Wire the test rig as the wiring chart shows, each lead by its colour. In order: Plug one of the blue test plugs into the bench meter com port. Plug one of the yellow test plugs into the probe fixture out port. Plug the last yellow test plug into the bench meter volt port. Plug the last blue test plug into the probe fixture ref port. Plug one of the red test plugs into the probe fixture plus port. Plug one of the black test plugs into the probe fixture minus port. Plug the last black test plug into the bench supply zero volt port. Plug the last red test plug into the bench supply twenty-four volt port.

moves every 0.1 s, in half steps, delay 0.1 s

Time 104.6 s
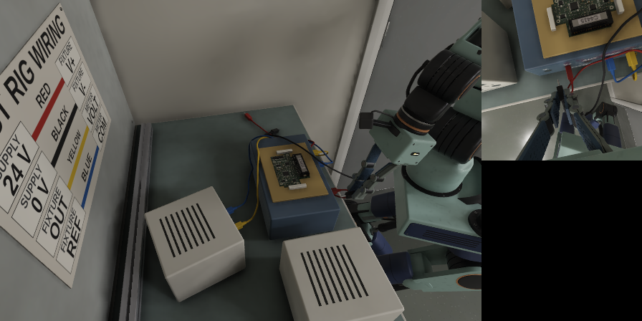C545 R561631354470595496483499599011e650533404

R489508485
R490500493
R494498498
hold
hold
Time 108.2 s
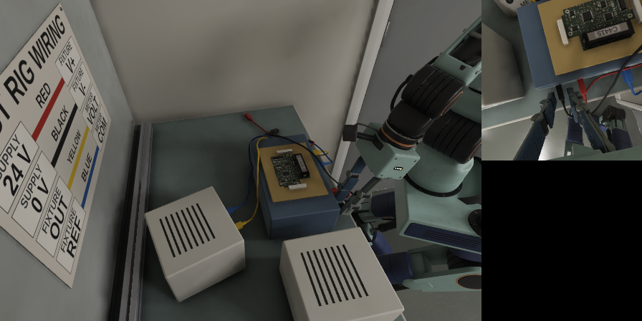C545 R553633350469595495486500599026e641530397

R504488501
R508474503500496500500
R509464514500480500500
R505460528500464500504e524514549
R500460544500452500500e518518560
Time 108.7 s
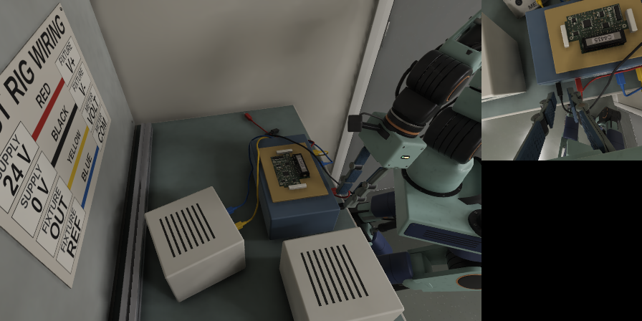C545 R555626353470595491472500596027e646532404

R493460557501442498500
R488462565500438500500
R482466566502438501500
R479472566502438501500e476512547
R475476566503438500500e461510544
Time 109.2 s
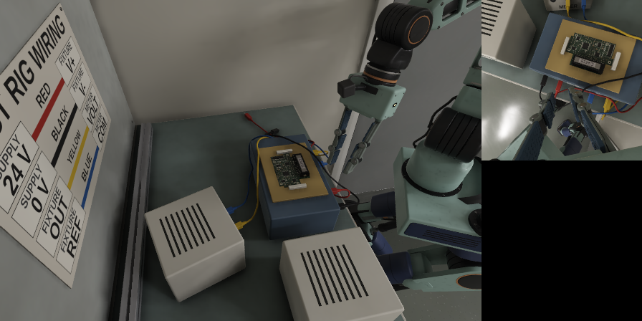C545 R551616370480595476424500565030e646537419

R469480567502436501500
R470484565502434501500
R472488563502434501500
R474492563502436501500e436516540
R476496564502434501500e434526551
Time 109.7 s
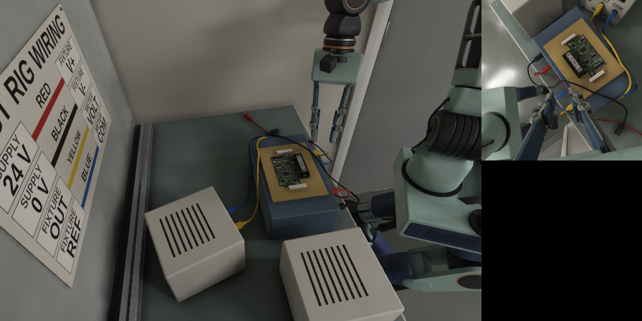C545 R544612388497595468400500509030e631540430

R477500562502434501500e433532552
R478506561502434501500
R476510561502432501500
R472514559502432501500
R469518557502434501500
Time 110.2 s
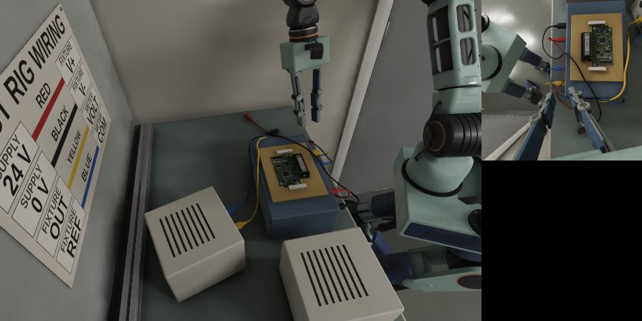C545 R538613404515595472412500453030e615549442

R465522556502436501500
R460526555500434503500
R457530553502436504500
R453532552503438502500
R451534548502438501500
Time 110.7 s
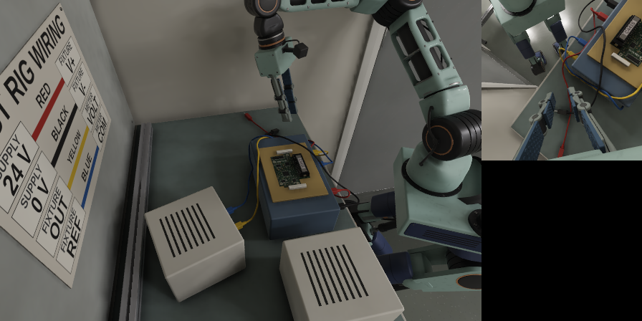C545 R528620419528595485455500411030e595563449

R451536544502440501500
R461534536502448504500
R470532528502458504500
R482526519500472503500
R490522510502486501500
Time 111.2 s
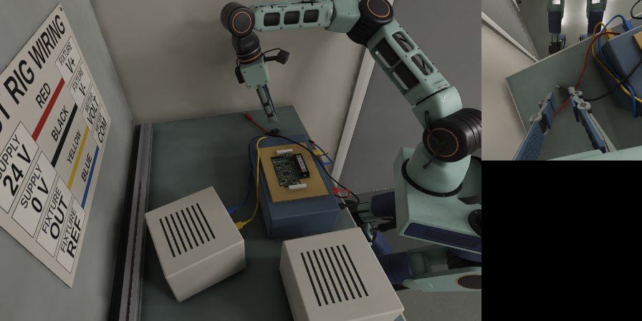C545 R517630429531595500501500400030e580573449

R499512504502494501500
R502506501
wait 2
R498500499
hold
R500500500
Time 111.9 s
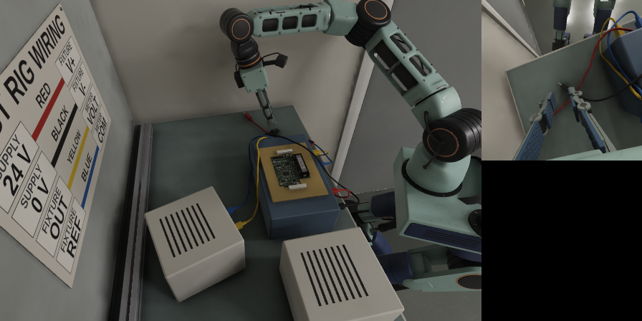C545 R517632430531595502506500400030e579575450

R500496500500510500500
R501490498500522500500
R502484497499540502500
R502478497500558503500
R504470495503576507500
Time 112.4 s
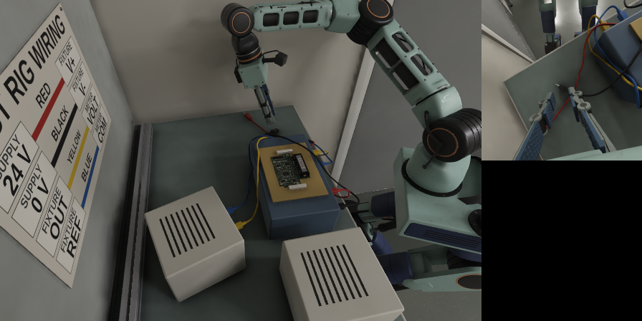C545 R517630429530595495483500402030e581574450

R506466492504588508500
R509466491507592510500
R509466491510594510500
R511466488511594508500e574430472
R512470487514594508500
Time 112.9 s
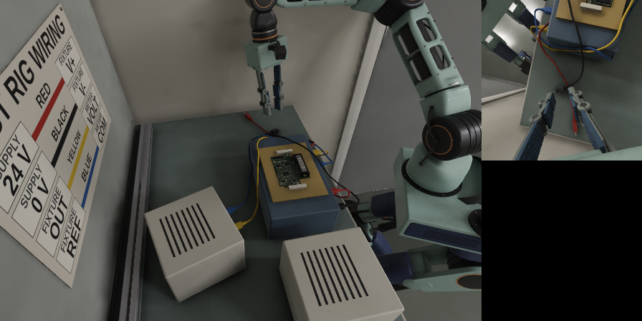C545 R519621427511598484415501448030e596563450

R514472488516594504500
R514472488514596501500
R515474486513596499500
R518476486512596497500
R519478484509596494500
